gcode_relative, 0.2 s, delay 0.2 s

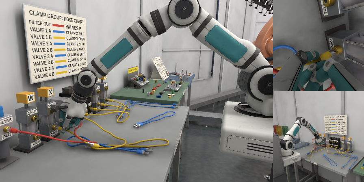R 760 199 54, 47 7 -88, 41 -90 15, 15, tips 0 -11 148, -20 7 93, 16 21 146, -6 7 146, 12 4 124. Base. Camera 160 806 393, 40 -89 -22, -91 -41 1

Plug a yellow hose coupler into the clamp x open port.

G91 G1 X0.0 Y0.0 Z0.0 A0.0 B0.0 C0.0 S0.3
